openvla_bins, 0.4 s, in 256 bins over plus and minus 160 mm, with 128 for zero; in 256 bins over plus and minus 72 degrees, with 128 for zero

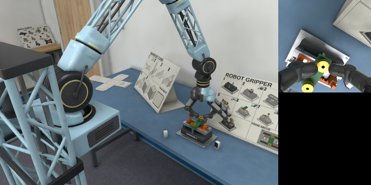R 311 123 1111, 9 90 44, 94 7 -33, 18, tips 0 -24 158, 30 125 157, 0 17 161, -30 124 157. Base. Camera 717, -6 -89 -44

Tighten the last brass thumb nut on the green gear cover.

128 128 128 131 170 149 5 128 134 126 128 120 134 128 120 124 128 120 134 128 128 128
